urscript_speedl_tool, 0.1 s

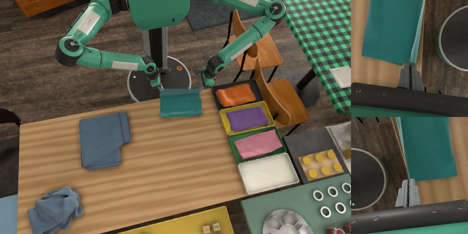R -43 1200 719, 32 94 -11, 10 -15 -98, 2. L 188 1218 734, -29 94 -17, -10 15 98, 2. Base. Camera 1293, 3 91 41, 100 -3 0

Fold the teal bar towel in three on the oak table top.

speedl(in_tool([-0.002, 0.070, 0.006, 0.45, -0.02, 0.14]), a=5) # right
rq_move(249) # right
speedl(in_tool([-0.002, -0.050, 0.010, -0.44, 0.00, -0.15]), a=5) # left
rq_move(248) # left
set_base([0.000, 0.000, 0.00])
